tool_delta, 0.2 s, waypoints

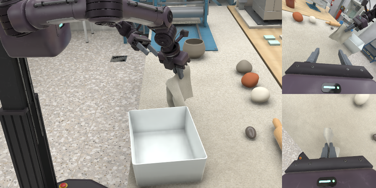R 127 551 1158, 28 90 32, 76 0 -65, 4. L 23 560 1434, 58 37 -73, -62 -38 -68, 65. Camera 721, -2 48 88, 100 5 0

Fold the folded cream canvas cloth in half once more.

R506510502514500470498 L500500500
